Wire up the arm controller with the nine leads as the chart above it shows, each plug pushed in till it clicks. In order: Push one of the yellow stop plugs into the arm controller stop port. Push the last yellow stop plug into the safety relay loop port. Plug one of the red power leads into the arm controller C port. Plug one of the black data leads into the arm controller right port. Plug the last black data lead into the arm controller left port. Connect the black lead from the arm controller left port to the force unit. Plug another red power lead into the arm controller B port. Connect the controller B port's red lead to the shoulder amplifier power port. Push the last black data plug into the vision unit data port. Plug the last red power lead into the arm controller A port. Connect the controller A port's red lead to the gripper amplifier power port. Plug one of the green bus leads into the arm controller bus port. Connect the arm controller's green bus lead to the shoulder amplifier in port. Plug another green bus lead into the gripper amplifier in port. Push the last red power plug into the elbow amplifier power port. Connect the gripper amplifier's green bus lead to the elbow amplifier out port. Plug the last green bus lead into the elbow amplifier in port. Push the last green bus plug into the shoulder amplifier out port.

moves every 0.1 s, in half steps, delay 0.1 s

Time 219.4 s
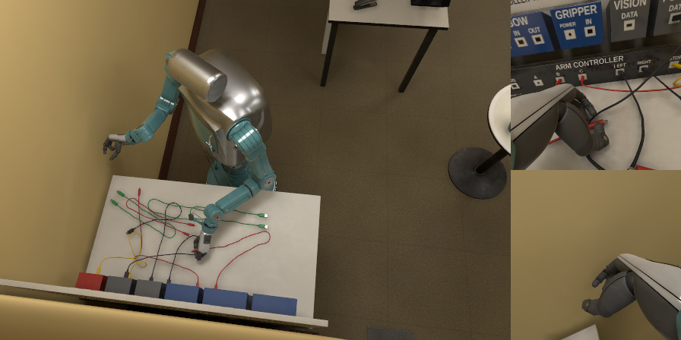C567 R314897438445558440426500567017t515524625i515570625m507543574e374906511 L411944335446583484483508598009t518470606i518436608m507456575e490911413

L502512501
hold
hold
Lm499500500
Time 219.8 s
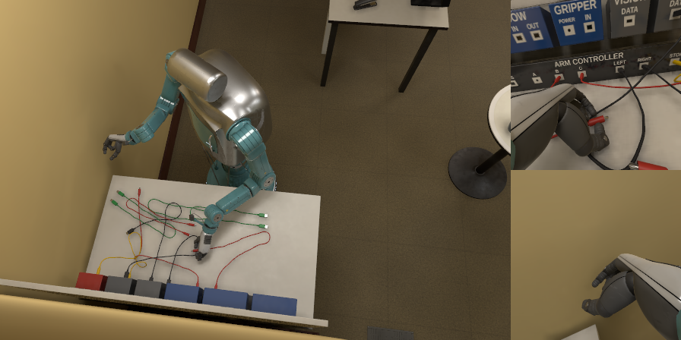C567 R314897438445558440426500567017t515524625i515570625m507543574e374906511 L411945335446582484483508598009t518470607i518436608m507456574e490911413

hold
hold
hold
Lt500499500
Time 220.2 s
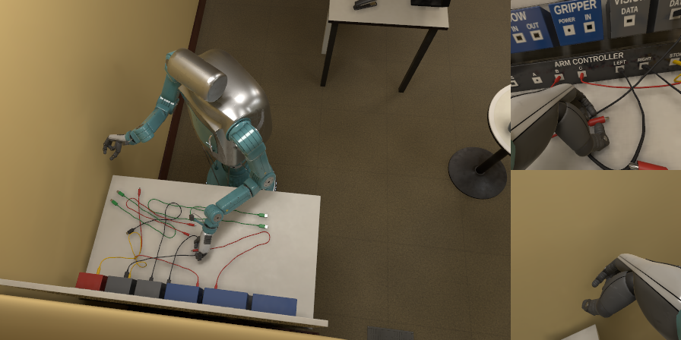C567 R314897438445558440426500567017t515524625i515570625m507543574e374906511 L411945335446582484483508598009t518470607i518436608m506456574e490911413

Lt500495500i501505500
hold
hold
Lt500498500i500505500
